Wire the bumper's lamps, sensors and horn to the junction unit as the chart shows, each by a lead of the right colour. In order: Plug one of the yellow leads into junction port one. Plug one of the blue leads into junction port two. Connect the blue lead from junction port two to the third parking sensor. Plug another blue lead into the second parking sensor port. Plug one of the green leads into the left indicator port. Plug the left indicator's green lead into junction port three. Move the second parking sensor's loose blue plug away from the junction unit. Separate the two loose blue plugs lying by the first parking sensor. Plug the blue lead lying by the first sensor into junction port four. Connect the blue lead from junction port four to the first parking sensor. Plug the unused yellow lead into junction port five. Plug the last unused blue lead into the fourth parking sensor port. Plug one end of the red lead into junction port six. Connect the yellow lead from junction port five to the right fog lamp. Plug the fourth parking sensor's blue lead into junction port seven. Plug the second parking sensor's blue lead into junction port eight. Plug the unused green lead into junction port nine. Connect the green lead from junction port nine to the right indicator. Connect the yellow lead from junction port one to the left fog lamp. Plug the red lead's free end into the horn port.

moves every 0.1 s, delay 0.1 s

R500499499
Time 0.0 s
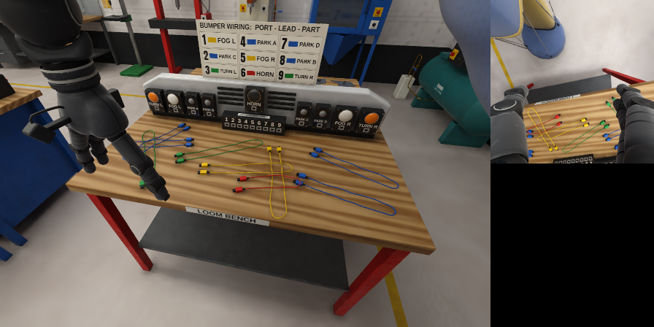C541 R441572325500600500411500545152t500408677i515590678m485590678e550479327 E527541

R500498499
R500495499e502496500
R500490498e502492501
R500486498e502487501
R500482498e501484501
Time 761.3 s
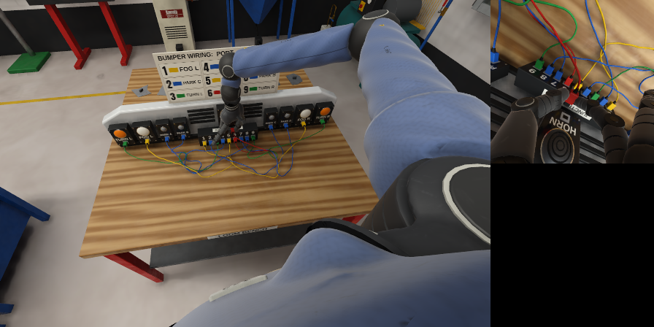C553 R485686445499598521420512441064t500483677i515625657m485515678e583560399 E470553

hold
hold
hold
hold
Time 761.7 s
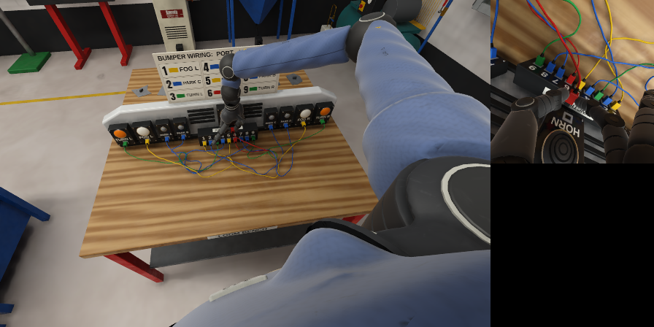C553 R485688447499598521420512441064t500483677i515625657m485515678e582561399 E470553

R489497497500498500500
R479496495500495500500
R472495493500493500500
R472495493501492500500
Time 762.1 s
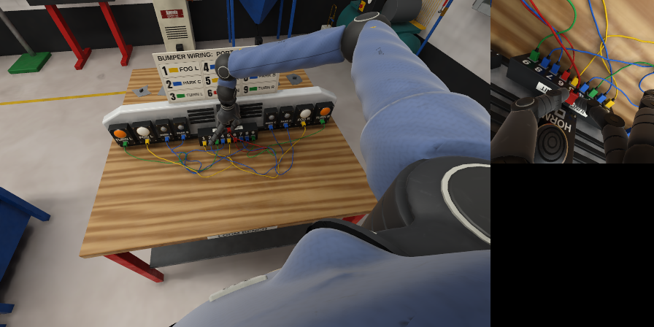C553 R479687446498598521423512437064t500483677i515625657m485515678e578561400 E470553

R472495493501492500500
R474495493500493500500e479498504
R480496495500495500500
R491497497
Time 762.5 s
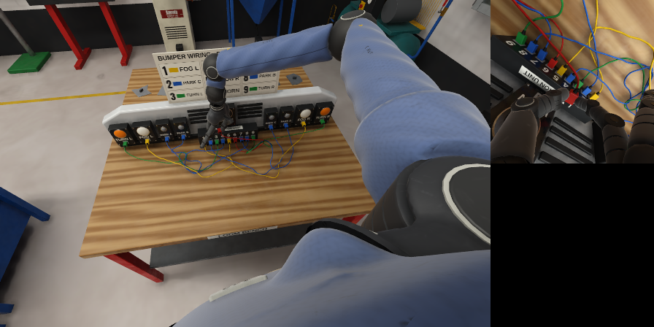C553 R468686443496598521431513429064t500483677i515625657m485515678e570561402 E470553

R509500500500502500500
R524501503500506500500
R532502505500509501500
R532502505500509501500
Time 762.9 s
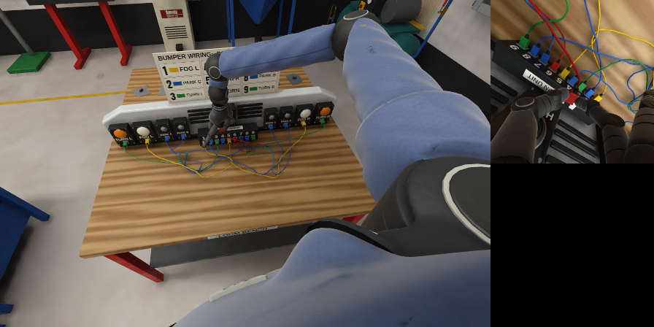C553 R473686444497598521428513432064t500483677i515625657m485515678e573561402 E470553

R528501504500508500500
R522500503500506499500
R512500501500504499500
R504499499
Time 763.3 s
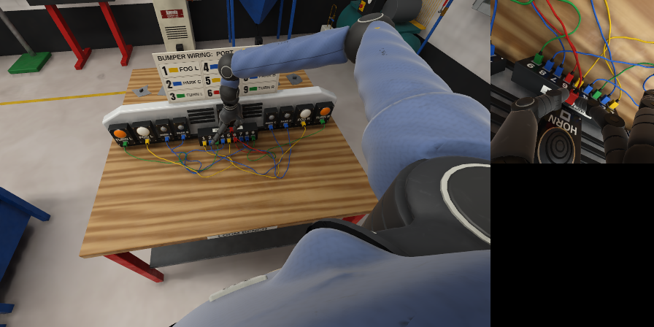C553 R484688447499598521421512440064t500483677i515625657m485515678e581562400 E470553

hold
hold
hold
hold
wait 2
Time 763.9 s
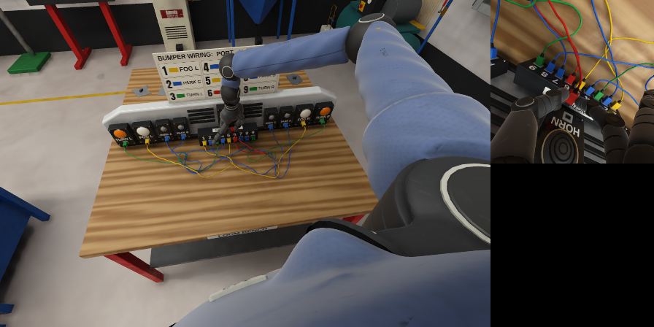C553 R484688447499598521420513441064t500483677i515625657m485515678e581562399 E470553

hold
hold
hold
hold
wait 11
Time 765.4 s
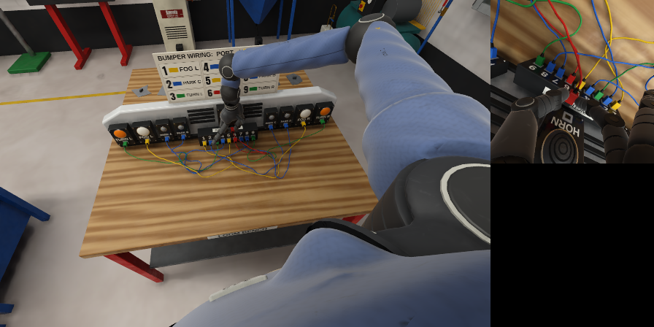C553 R484688447500598521420513441064t500483677i515625657m485515678e581562399 E470553

hold
hold
hold
hold
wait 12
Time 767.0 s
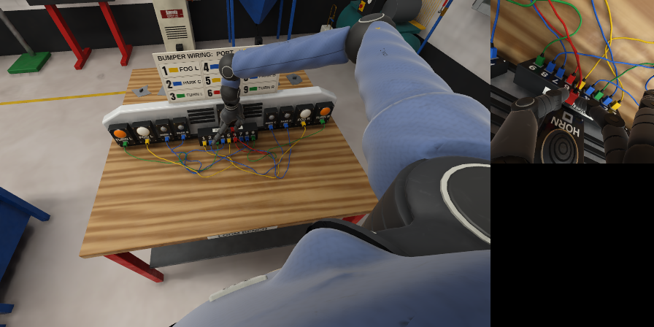C553 R484688447500598521420513441064t500483677i515625657m485515678e581562399 E470553

hold
hold
hold
hold
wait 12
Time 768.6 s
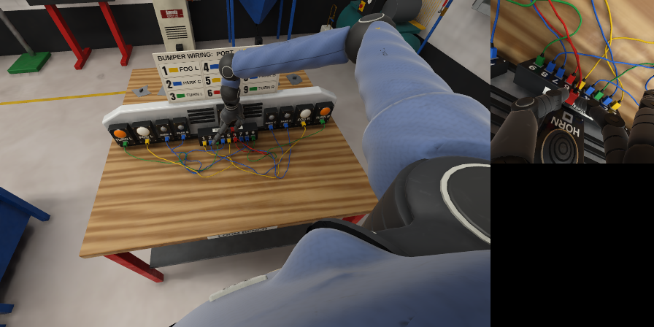C553 R484688447500598521420513441064t500483677i515625657m485515678e581562399 E470553

hold
hold
hold
hold
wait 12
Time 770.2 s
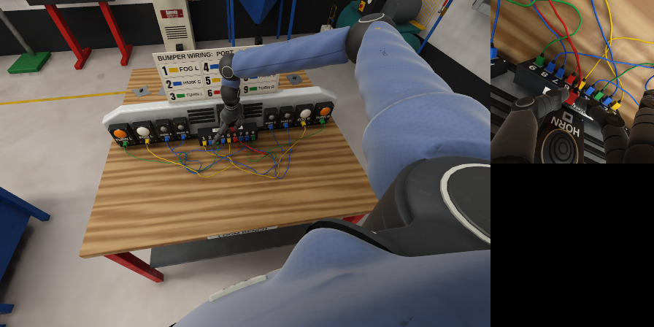C553 R484688447500598521420513441064t500483677i515625657m485515678e581562399 E470553

hold
hold
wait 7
R494498502500501499500e488499503
R488498505499501498500
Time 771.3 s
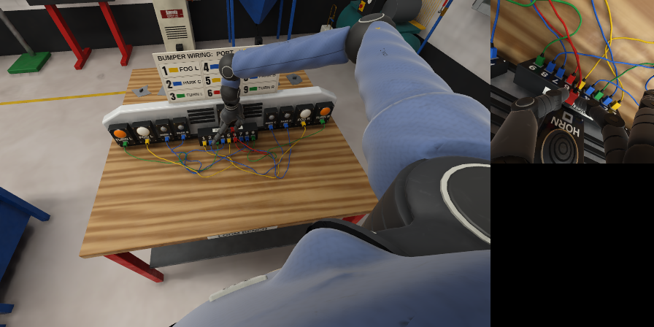C553 R484688447500598521420513441064t500483677i515625657m485515678e581562400 E470553

R484497507499501498500
R485497507499501498500
R491497507
R495497506
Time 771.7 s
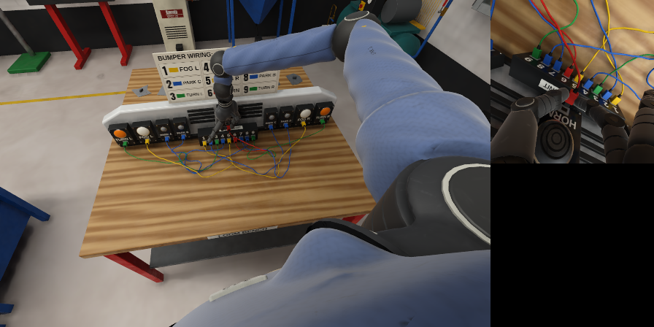C553 R479687450503598520420514442064t500483677i515625657m485515678e573561401 E470553

R499498503501501500500
R499498500
hold
hold
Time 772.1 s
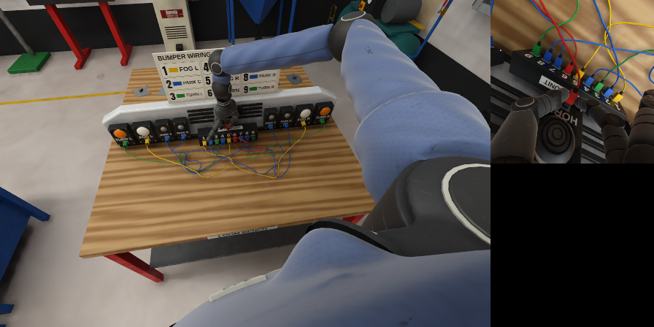C553 R478687452503598520419514443064t500483677i515625657m485515678e571561402 E470553

hold
R499497499497502498500
R499496500494503497500
R498497502
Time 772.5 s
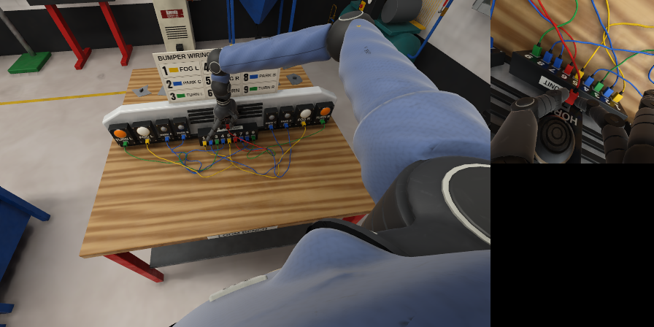C553 R478687452505598517419514444064t500483677i515625657m485515678e569561402 E470553

R499498503499501499500
R501499501503500500500
R501498500507500501500
R500499500509499501500
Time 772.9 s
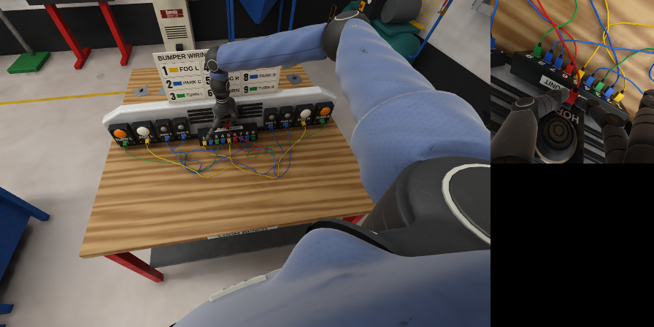C553 R478687453506598518418515444064t500483677i515625657m485515678e567561402 E470553

R499499501508499501500
R499499502t500499500m500503501
R499499503502500500500
R498498502
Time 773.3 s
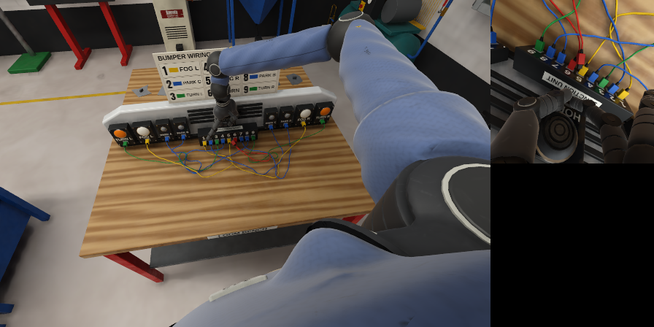C553 R478687455505596526419519445057t500487676i515625657m485509676e570562402 E470553

hold
Rm500501501
hold
R500498497
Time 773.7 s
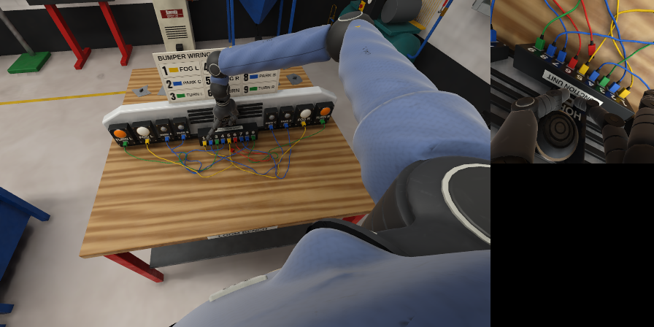C553 R478687455505596526419519445063t500484676i515625657m485515678e569562402 E470553

R501499488e504500499
R503499479500499500500e507498499
R505500475500496501500
R507503476499492501500
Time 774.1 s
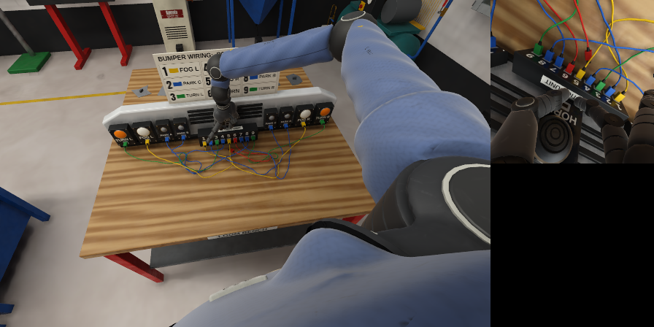C553 R478688450504596527419519444063t500484676i515625657m485514678e571561402 E470553

R509507480499486500500
R508510484498481501500
R508510487498479501500
R508509487498479501500
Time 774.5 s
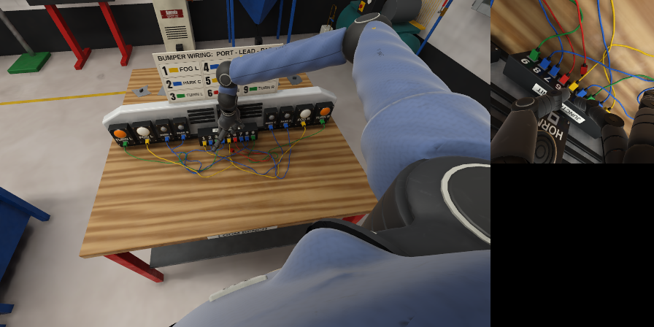C553 R482691442497597525434517427063t500484676i515625657m485514678e580562400 E470553

R509509486498479501500
R509510485498478501500e520501494
R509510486498478501500e516499495
R508510487498479501500
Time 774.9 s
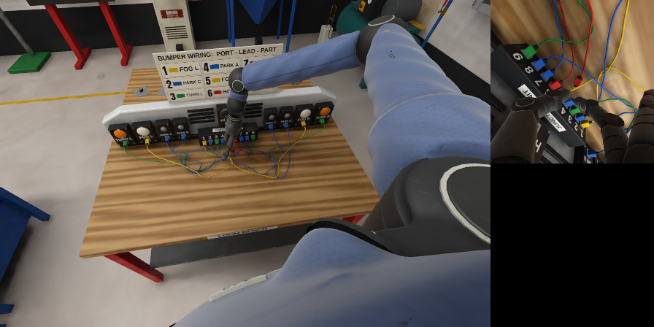C553 R485696437489597520460514409063t500484676i515625657m485514678e588562398 E470553

R507513489498482501500
R505516492499486500500
R503518496499491500500
R500518500
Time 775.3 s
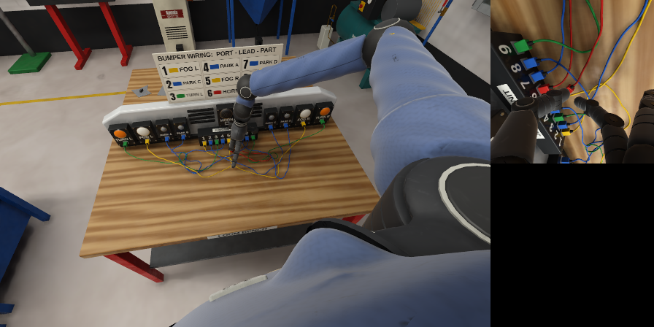C553 R488703433485598514483512402063t500484676i515625657m485514678e592563396 E470553

R500511501
R499503499
hold
R500498498
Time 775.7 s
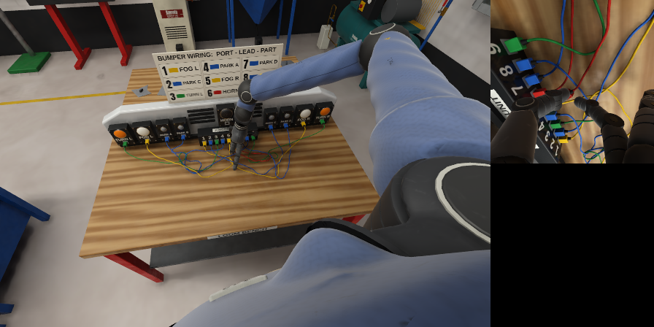C553 R488707434484598514485511402063t500484676i515625657m485514678e592566396 E470553

Rt500496500m500504500
hold
hold
hold
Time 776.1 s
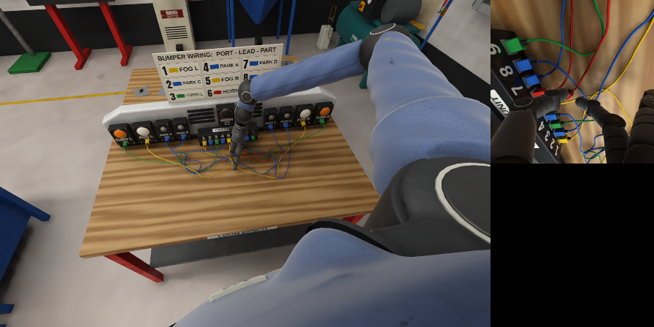C553 R488707434484598514484511402067t500481676i515625657m485517678e592566396 E470553

hold
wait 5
R505499495500497500500
R510499492500493499500
R513500490499491499500
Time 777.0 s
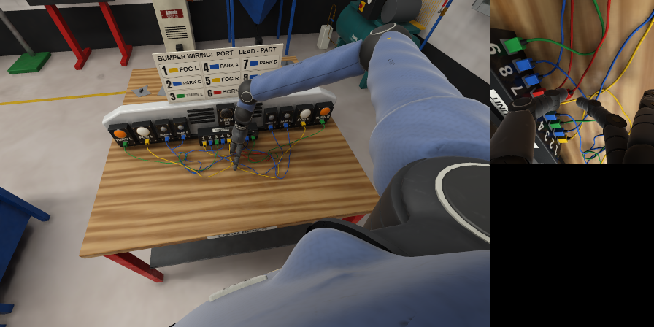C553 R489707433484598513486511402068t500480676i515625657m485518678e593566396 E470553

R513500490499491499500
R514500490499491499500
R512500491499491499500
R510503493500493499500
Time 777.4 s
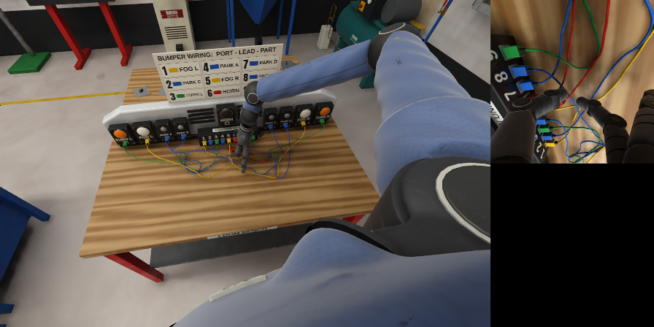C553 R494708430484598510500510401069t500480676i515625657m485518678e597565394 E470553

R506507495500496499500e500500500
R503509496
R500508498
R500506498
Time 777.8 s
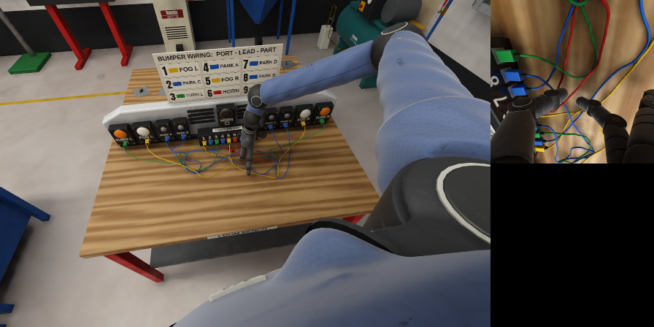C553 R497711428484598509507510401069t500480676i515625657m485518678e598565394 E470553

hold
hold
hold
hold
Rt500512498m500488497
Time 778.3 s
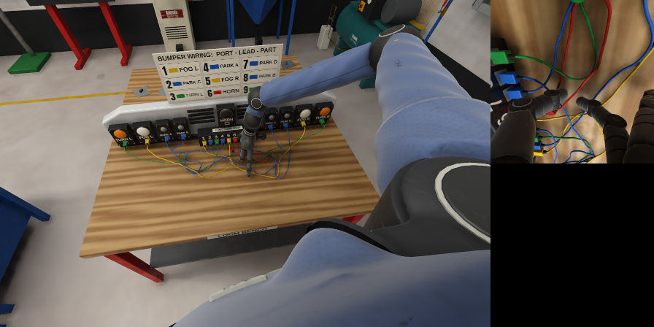C553 R497713428485598509507510401069t500480676i515625657m485518678e598566394 E470553

hold
hold
hold
hold
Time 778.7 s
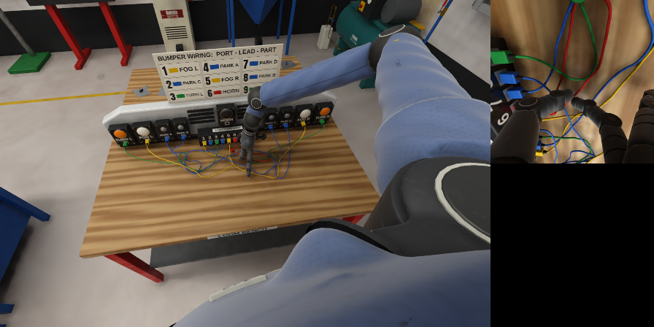C553 R497713428485598509507510401053t500491675i515625657m485509676e598566394 E470553

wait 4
R506495494500499500500
R512490490
R514484489
R513479489
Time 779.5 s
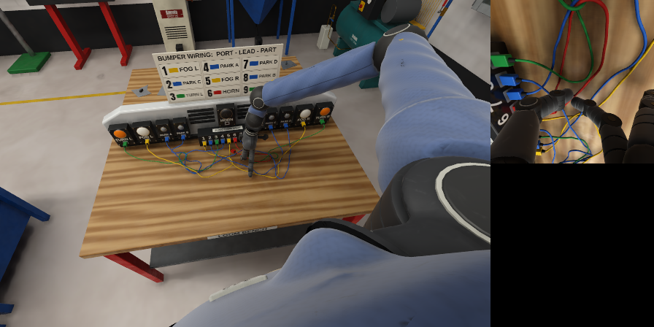C553 R500711426484598508507510401053t500491675i515625657m485509676e601565392 E470553

R511477490
R509478492
R505485495
R501494497
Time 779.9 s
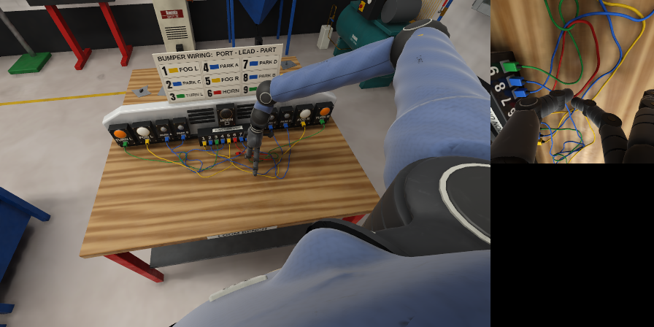C553 R505703422484598509507510401053t500491675i515625657m485509676e609561390 E470553

hold
hold
hold
hold
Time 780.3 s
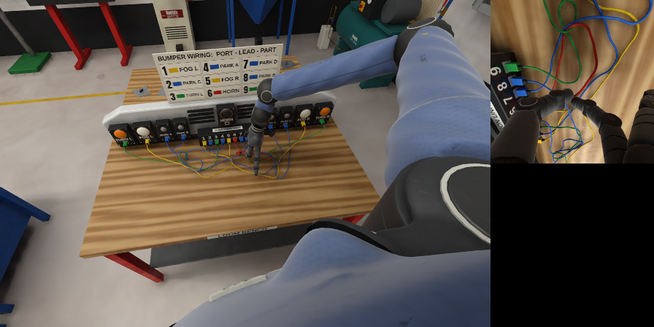C553 R505702422484598508507510401053t500491675i515625657m485508676e609561389 E470553

R500497499
R500497499
hold
hold
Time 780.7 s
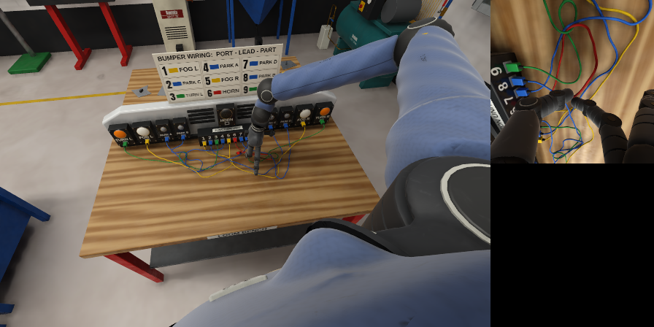C553 R505702422484598508507510401053t500491675i515625657m485508676e609561389 E470553

R502497488500497500500
R504495478500493500500e509496496
R505494471500491500500
R505494469500489500500
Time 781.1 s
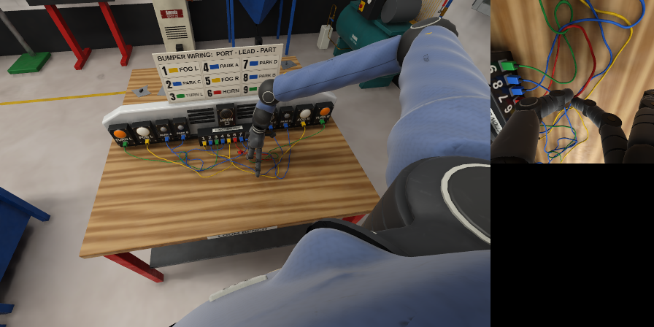C553 R507701418484598508512510401053t500491675i515625657m485508676e612560388 E470553

R505498469500489499500
R504501472500489500500
R503504474499488500500
R503505476499488500500
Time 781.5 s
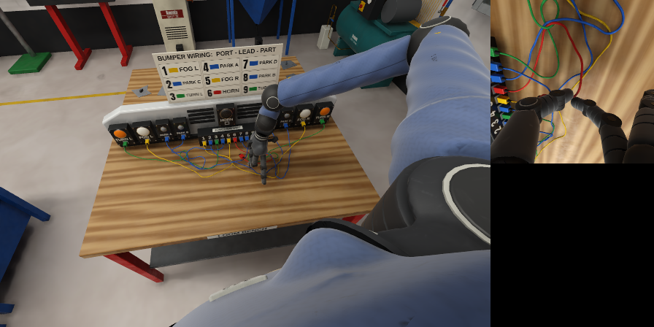C553 R508700406483598505528510404053t500491675i515625657m485508676e616559386 E470553

R503505477500488500500e502501498
R504506478500489500500
R505507479500490500500
R506508483500491500500
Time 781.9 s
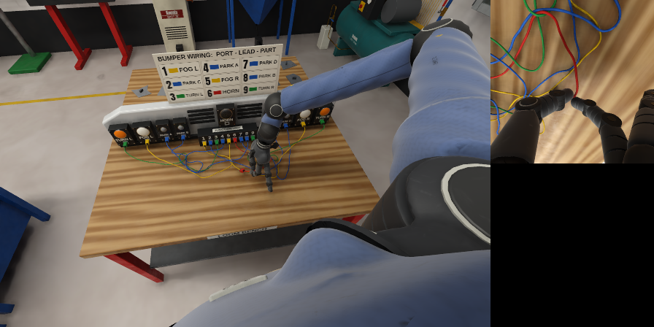C553 R510703396483598502544509411053t500491675i515625657m485508676e617560385 E470553

R507508488500493500500
R508509493500496500500
R509510496500498500500
R508510498500498500500
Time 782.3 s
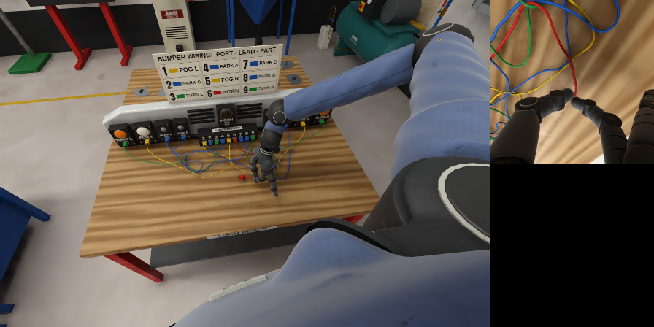C553 R513708391483599500553509416053t500491675i515625657m485508676e619562384 E470553

R508510498500498500500
R509510498500498500500
R509510498500498500500
R508508498501498500500
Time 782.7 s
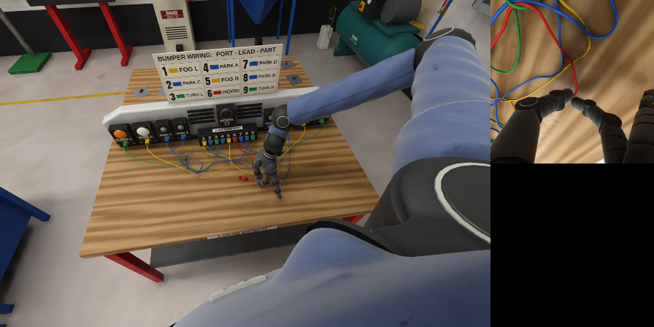C553 R517713391483599499555509417053t500491675i515625657m485508676e620564383 E470553

R504504498
hold
hold
hold
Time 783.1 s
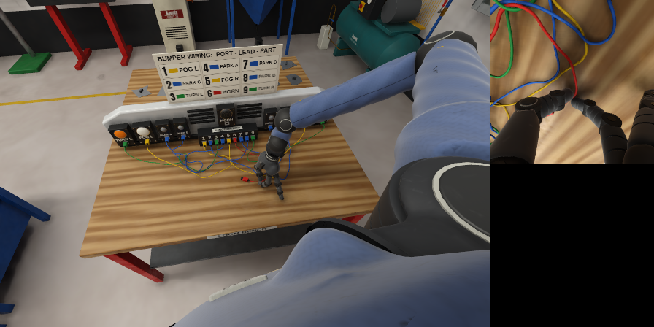C553 R519715391483599500557510418053t500491675i515625657m485508676e621565382 E470553

hold
R500499499
hold
hold
hold
